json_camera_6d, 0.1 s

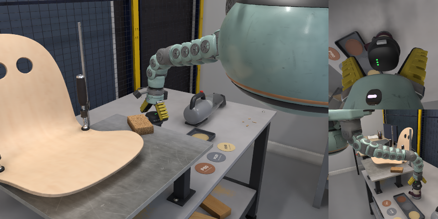R -44 29 1260, -8 95 31, -67 -28 69, 87. Camera 631, 1 -93 -37
{"arm": {"position": [-0.044, 0.029, 1.260], "rotation": [-0.739, 0.154, -0.656, -0.669, -0.279, 0.689], "gripper": 0.087}}

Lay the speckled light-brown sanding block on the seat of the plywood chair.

{"arm": {"position": [-0.044, 0.012, 1.253], "rotation": [-0.739, 0.154, -0.655, -0.669, -0.280, 0.689], "gripper": 0.087}}
